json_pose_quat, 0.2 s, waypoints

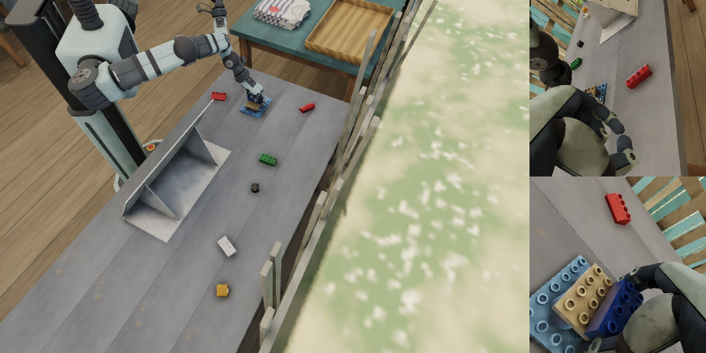R 569 22 32, 1 0 -100, 86 -50 1, 56, tips 12 6 105, 20 74 105, 5 75 105, -8 34 49. L 421 261 128, 0 0 -100, -12 99 0, 0, tips 15 -31 90, 15 -48 92, 6 -36 62, -8 -34 55. Base. Camera 550 -919 945, 3 52 -86, 100 -5 1
{"right": {"position": [0.569, 0.022, 0.032], "rotation": [0.003, 0.867, 0.499, 0.002], "gripper": 0.056, "thumb": [0.012, 0.006, 0.105], "index": [0.020, 0.074, 0.105], "middle": [0.005, 0.075, 0.105], "ring": [-0.008, 0.034, 0.049]}, "left": {"position": [0.421, 0.261, 0.128], "rotation": [0.002, 0.062, -0.998, 0.002], "gripper": 0.000, "thumb": [0.015, -0.031, 0.090], "index": [0.015, -0.048, 0.092], "middle": [0.006, -0.036, 0.062], "ring": [-0.008, -0.034, 0.055]}, "base": [0.000, 0.000, 0.000]}

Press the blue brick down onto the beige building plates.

{"right": {"position": [0.568, 0.022, 0.027], "rotation": [0.002, 0.867, 0.499, 0.001], "gripper": 0.042, "thumb": [0.015, 0.039, 0.098], "index": [0.019, 0.058, 0.104], "middle": [0.005, 0.058, 0.102], "ring": [-0.008, 0.034, 0.048]}, "left": {"position": [0.421, 0.261, 0.129], "middle": [0.006, -0.036, 0.061]}}
